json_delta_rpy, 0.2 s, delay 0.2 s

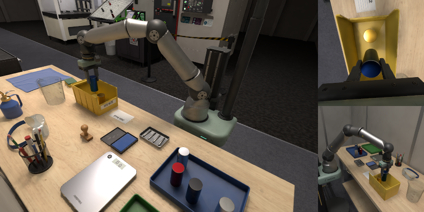R 356 -513 162, 0 0 -100, 100 2 0, 42. Camera 834 303 578, -68 -49 -55, -61 79 5

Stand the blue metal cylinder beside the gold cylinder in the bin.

{"arm": {"position": {"x": 0.9, "y": 0.2, "z": -29.9}, "grip": 0.25}}
